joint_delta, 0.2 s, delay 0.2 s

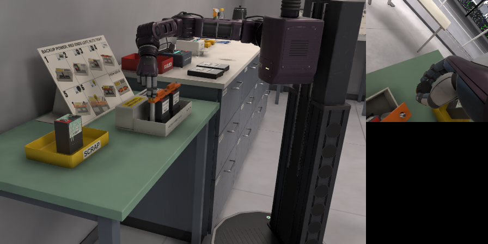R joints 93 16 -92 75 109 -56 -29, 538 84 155, 0 0 -100, 14 99 0, 20, tips 12 22 104, 20 54 105, 5 56 105, -9 35 47, -18 35 43. Torso joints 631. Base. Camera 677 1200 484, -20 -91 -35, -98 20 4

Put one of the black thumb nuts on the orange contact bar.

R511491528384662298139485t501520494i499490497m500490496r500500500l501499501 T502 B500500500
